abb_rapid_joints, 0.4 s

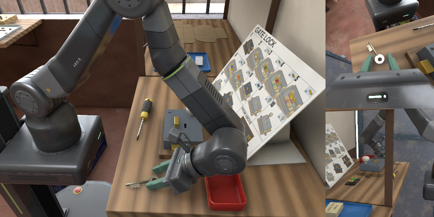R joints 16 55 83 -1 91 -1, 391 -167 15, -72 19 -67, 25 97 0, 43. Torso joints 454. Camera 436 -558 537, -4 80 -60, 100 4 -1
MoveAbsJ [16.1,54.7,82.8,-1.0,90.6,-0.9], vmax, fine, tool0;
g_MoveTo 42.6;
Set_torso [454.1];

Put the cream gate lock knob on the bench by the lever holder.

MoveAbsJ [16.1,54.4,82.1,-0.9,91.6,-1.0], vmax, fine, tool0;
g_MoveTo 42.5;
